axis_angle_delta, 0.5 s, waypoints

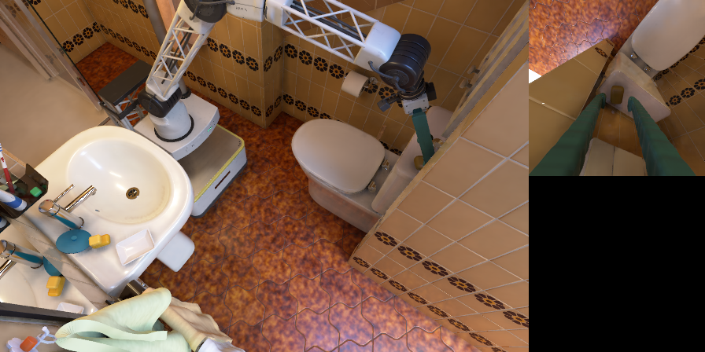R 1145 248 100, 42 27 -87, -55 84 0, 74. Camera 1056 -505 952, -31 37 -88, 81 58 -3

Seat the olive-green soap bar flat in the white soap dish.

position: 3.1 1.9 -6.3; rotation: 0.32 -0.94 -0.08 0.1
